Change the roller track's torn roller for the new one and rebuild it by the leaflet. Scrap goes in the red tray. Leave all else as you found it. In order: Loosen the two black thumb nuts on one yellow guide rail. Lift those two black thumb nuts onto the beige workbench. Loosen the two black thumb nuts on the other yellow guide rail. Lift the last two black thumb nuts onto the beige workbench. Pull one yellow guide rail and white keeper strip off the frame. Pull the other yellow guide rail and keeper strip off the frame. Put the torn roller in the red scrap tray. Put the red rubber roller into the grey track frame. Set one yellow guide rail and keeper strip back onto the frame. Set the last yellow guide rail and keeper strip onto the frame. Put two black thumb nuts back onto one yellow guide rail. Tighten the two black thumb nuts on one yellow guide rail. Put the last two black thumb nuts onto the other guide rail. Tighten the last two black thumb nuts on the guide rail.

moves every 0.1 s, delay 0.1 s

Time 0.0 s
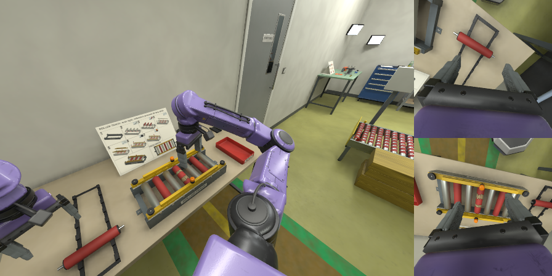C535 R484599351500600500455500411094e561578347 L396613289500600500455500411094e425539212 E437535

hold
B500500498
B500500493
B500500486
B500500478
B500500471
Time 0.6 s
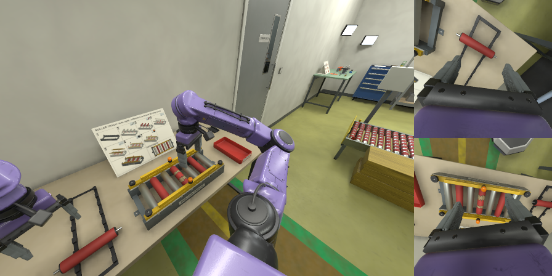C535 R484599351500600500455500411094e560578348 L396613289500600500455500411094e426539211 E437535

L501500501 B500500465
R501500500 B500500459
B500500452
B500500446
R502500500 B500500441
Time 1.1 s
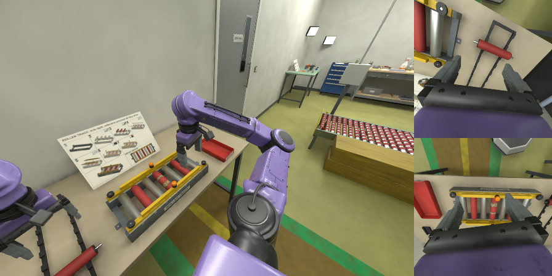C535 R484599351500600500455500411094e559578348 L396613289500600500455500411094e426539210 E437535

L501499501 B500500436
B500500432
B500500428
B500500424
B500500420
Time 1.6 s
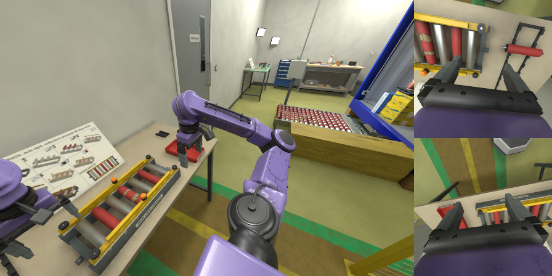C535 R485599351500600500455500411094e562578347 L396612289500600500455500411094e426539212 E437535

L501500500 B500500418
R501499500 B500500416
B500500414
B500500413
B500500413
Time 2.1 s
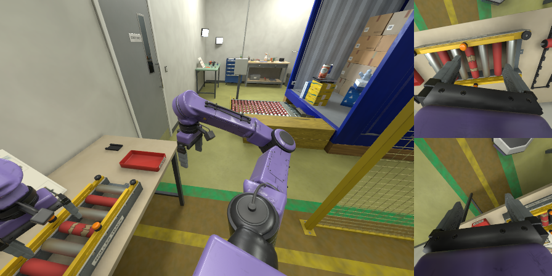C535 R485599351500600500455500411094e557578348 L396613289500600500455500411094e426539210 E437535

B500500414
B500500415
B500500416
B500500418
B500500421
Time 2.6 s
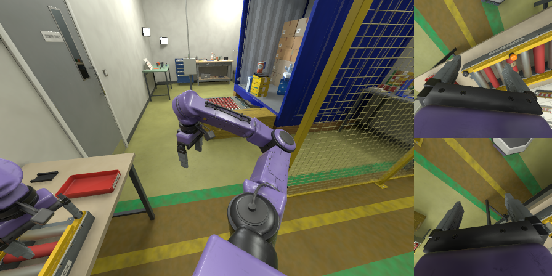C535 R485599351500600500455500411094e558578348 L396613289500600500455500411094e426539210 E437535

B500500424
B500500428
B500500432
R499500499 B500500437
L499500499 B500500443
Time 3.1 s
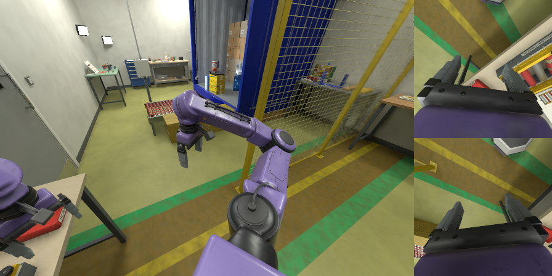C535 R485599351500600500455500411094e558578348 L396613289500600500455500411094e426539210 E437535

B500500449
L499500498 B500500454
B500500460
B500500467
B500500474
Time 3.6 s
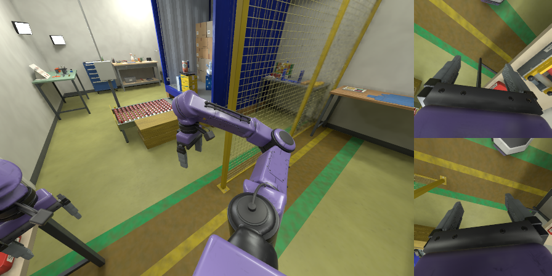C535 R485599351500600500455500411094e561578347 L396613289500600500455500411094e425539212 E437535

R499500499 B500500480
L499500499 B500500487
R498500499
B506500499
B517500501
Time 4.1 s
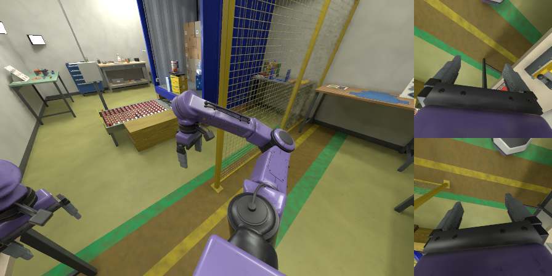C535 R484599351500600500455500411094e561578347 L396612289500600500455500411094e425539212 E437535

B531500501
B543500501
L495503502 B553500500
B560500500
B564500500
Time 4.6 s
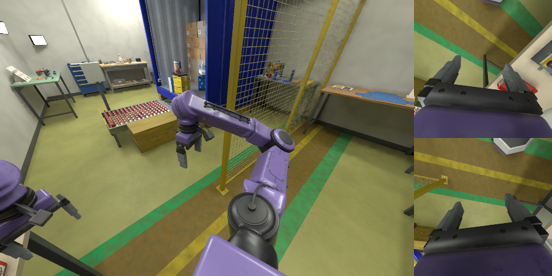C535 R484599351500600500455500411094e564578345 L396613289500600500455500411094e428539210 E437535

B564500500
B562500500
B556500500
B547500500
B536500500
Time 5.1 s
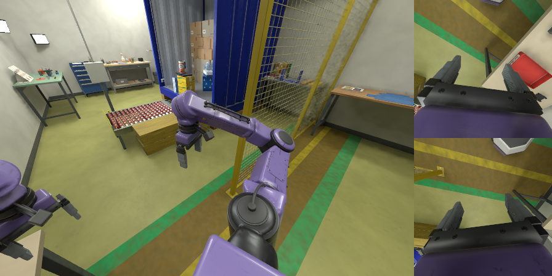C535 R485600351500600500455500411094e564578345 L396613288500600500455500411094e429539210 E437535

B523500500
B510500501
B502500504
B499500512
B499500521
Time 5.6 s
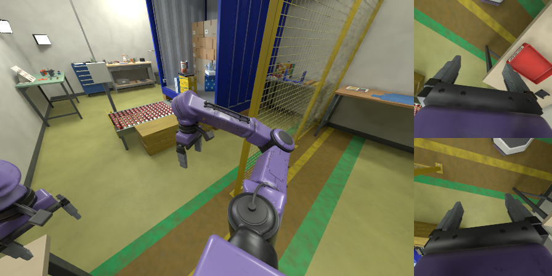C535 R484599351500600500455500411094e561578347 L396612289500600500455500411094e425539212 E437535

B500500531
R497500500 L497501499 B500500539
B500500547
R499499499 B500500553
B500500560
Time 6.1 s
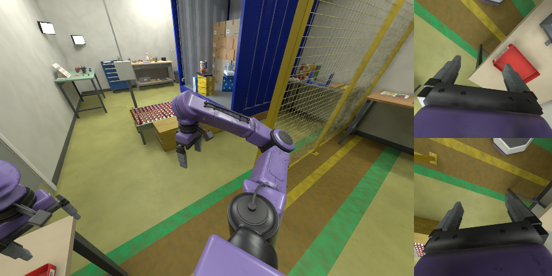C535 R484599351500600500455500411094e563578346 L396613288500600500455500411094e426539213 E437535

L499500499 B500500566
B500500572
R499500499 B500500576
B500500580
B500500582
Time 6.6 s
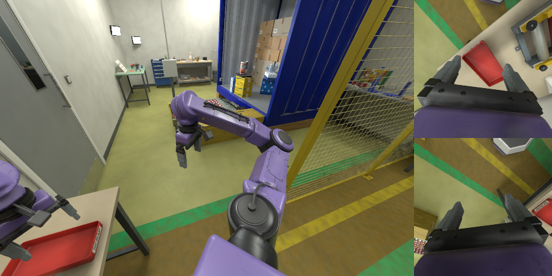C535 R484599351500600500455500411094e564578346 L396613288500600500455500411094e425539214 E437535

B500500583
B500500584
B500500584
B500500584
B500500581
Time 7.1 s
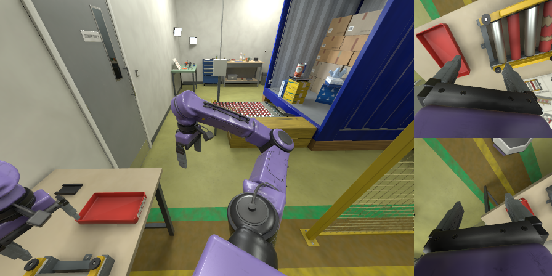C535 R484599351500600500455500411094e564578346 L396613288500600500455500411094e425539214 E437535

B500500578
B500500573
B500500569
B500500563
B500500557
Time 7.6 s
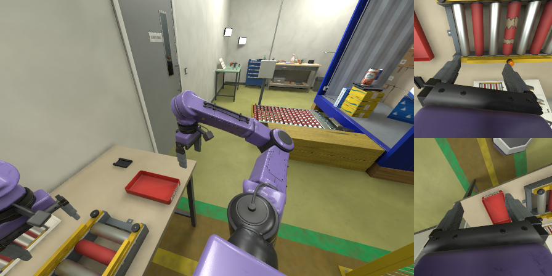C535 R484599351500600500455500411094e563578346 L396613288500600500455500411094e425539214 E437535

B500500549
B500500542
B500500534
L501500501 B500500525
R501500500 B500500516
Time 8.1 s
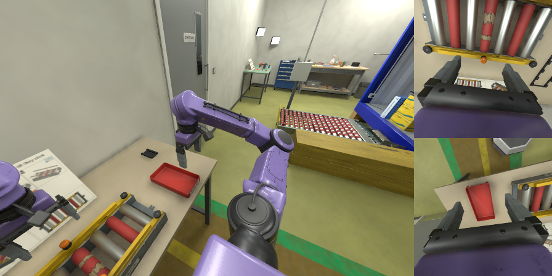C535 R484599351500600500455500411094e562578347 L396613288500600500455500411094e425539213 E437535

R502500501 L502500501 B500500508
hold
hold
hold
hold
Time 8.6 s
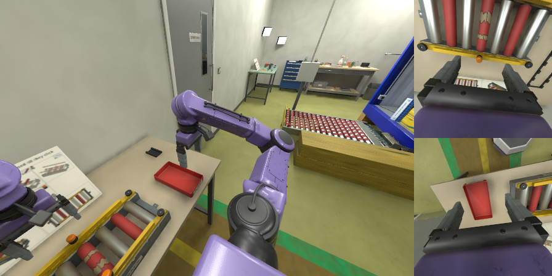C535 R484599351500600500455500411094e561578347 L396613288500600500455500411094e425539212 E437535

hold
E513505
E538515
E572528
E605540
E630550
